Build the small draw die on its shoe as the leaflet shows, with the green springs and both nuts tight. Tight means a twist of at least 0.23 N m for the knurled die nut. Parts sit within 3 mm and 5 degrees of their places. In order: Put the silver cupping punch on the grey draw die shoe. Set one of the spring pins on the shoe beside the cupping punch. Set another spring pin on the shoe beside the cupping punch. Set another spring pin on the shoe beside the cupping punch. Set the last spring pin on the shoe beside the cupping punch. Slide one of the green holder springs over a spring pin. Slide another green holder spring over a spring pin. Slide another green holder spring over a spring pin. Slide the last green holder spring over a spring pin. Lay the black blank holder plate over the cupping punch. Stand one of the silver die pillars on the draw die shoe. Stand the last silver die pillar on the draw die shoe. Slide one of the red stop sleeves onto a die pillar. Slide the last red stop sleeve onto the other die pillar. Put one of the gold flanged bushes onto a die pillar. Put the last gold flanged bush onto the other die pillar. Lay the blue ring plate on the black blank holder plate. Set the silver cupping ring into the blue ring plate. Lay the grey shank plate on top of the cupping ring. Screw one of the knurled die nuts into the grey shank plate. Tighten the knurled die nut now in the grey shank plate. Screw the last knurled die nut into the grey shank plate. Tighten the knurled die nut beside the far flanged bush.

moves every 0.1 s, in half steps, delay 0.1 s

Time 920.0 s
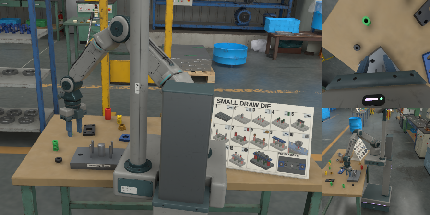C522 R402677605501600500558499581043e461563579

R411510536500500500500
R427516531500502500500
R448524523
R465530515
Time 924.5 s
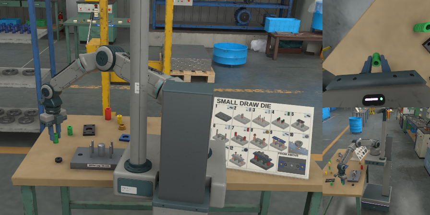C522 R384686613501600500558499581024e452580581

R583460464500490500500
R593460459500490500500
R595460459e560412492
R595462461498500498500e559420488
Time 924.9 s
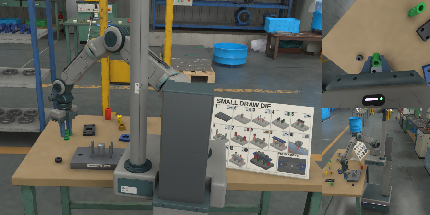C522 R399679607500600501553499585024e460565580

R593462463498504498500
R583462466498508498500
R572466471500510498500
R556484479500508498500
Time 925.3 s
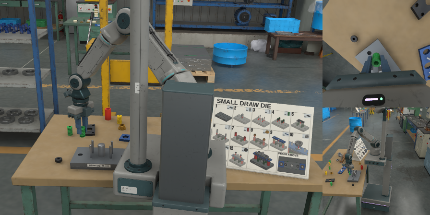C522 R418671599500600500555500584024e472549576

R542500482500506500500
R525510492500504500500
R512512497
hold
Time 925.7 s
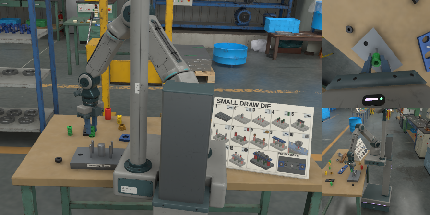C522 R428670596500600501559499581024e476543574

hold
hold
hold
R498508500
R498514500
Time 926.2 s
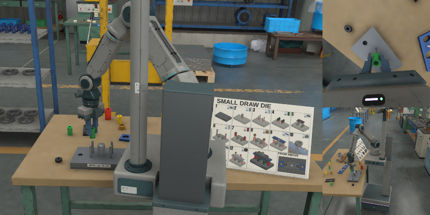C522 R428671596501600501559499581024e476544574

R500516502
R500512502
R500512502
R500512500
